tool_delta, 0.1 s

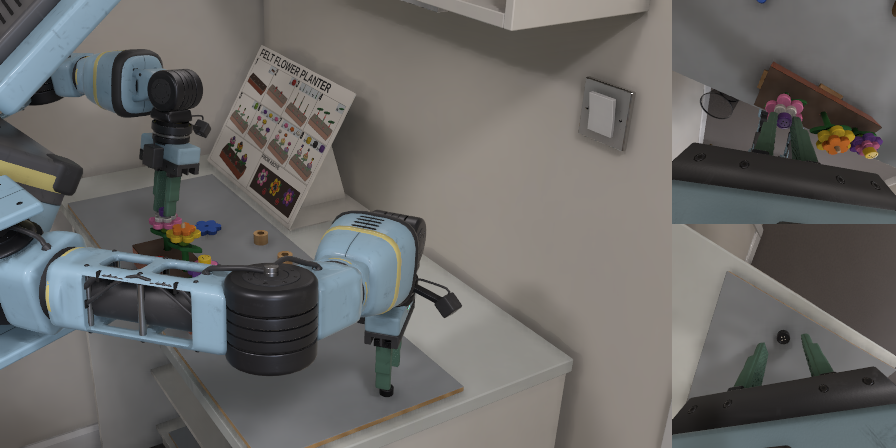R 85 732 1026, 0 100 0, -28 0 -96, 48. L -292 651 1391, -13 98 -14, 72 0 -70, 20. Base. Camera 784, 1 44 90, 100 -1 0

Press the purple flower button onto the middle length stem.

R500500500 L500500502500500500480 B500500500
